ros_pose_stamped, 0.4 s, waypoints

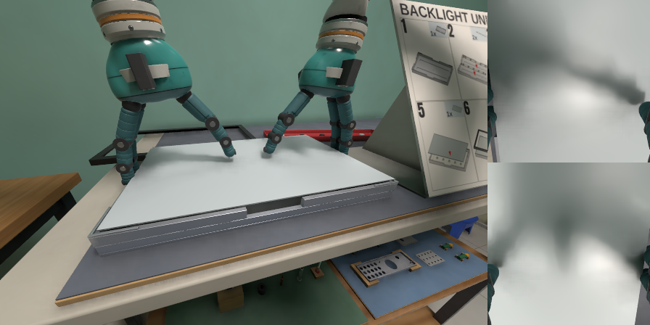R 434 -206 874, 0 12 -99, 1 -99 -12, 126, tips 0 -75 146, 12 75 147, -12 74 146. L 433 14 873, 2 -14 -99, 1 -99 14, 126, tips 0 75 145, 12 -74 146, -12 -75 147. Base. Head -14 26. Camera 190 -23 978, 87 -22 -44, -25 -97 0
right_pose: {position: {x: 0.4335, y: -0.2060, z: 0.8743}, orientation: {x: -0.998, y: -0.005, z: -0.002, w: 0.063}}
right_gripper: {position: 0.1261}
right_thumb: {thumb_x: 0.0000, thumb_y: -0.0751, thumb_z: 0.1456}
right_index: {index_x: 0.0115, index_y: 0.0747, index_z: 0.1468}
right_middle: {middle_x: -0.0115, middle_y: 0.0743, middle_z: 0.1462}
left_pose: {position: {x: 0.4333, y: 0.0141, z: 0.8732}, orientation: {x: 0.997, y: 0.006, z: 0.010, w: 0.072}}
left_gripper: {position: 0.1261}
left_thumb: {thumb_x: 0.0000, thumb_y: 0.0753, thumb_z: 0.1453}
left_index: {index_x: 0.0115, index_y: -0.0743, index_z: 0.1462}
left_middle: {middle_x: -0.0115, middle_y: -0.0748, middle_z: 0.1467}
base: {forward: 0.0000, left: 0.0000, turn_left: 0.000}
head: {pan: -0.249, tilt: 0.452}

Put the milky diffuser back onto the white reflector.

right_pose: {position: {x: 0.4337, y: -0.2007, z: 0.8722}, orientation: {x: -0.998, y: -0.005, z: -0.003, w: 0.066}}
right_gripper: {position: 0.1170}
right_thumb: {thumb_x: 0.0000, thumb_y: -0.0744, thumb_z: 0.1452}
right_index: {index_x: 0.0115, index_y: 0.0651, index_z: 0.1500}
right_middle: {middle_x: -0.0115, middle_y: 0.0666, middle_z: 0.1488}
left_pose: {position: {x: 0.4326, y: 0.0140, z: 0.8720}, orientation: {x: 0.997, y: 0.006, z: 0.011, w: 0.075}}
left_gripper: {position: 0.1172}
left_index: {index_x: 0.0115, index_y: -0.0674, index_z: 0.1485}
left_middle: {middle_x: -0.0115, middle_y: -0.0652, middle_z: 0.1503}
base: {forward: 0.0001, left: 0.0001, turn_left: 0.000}
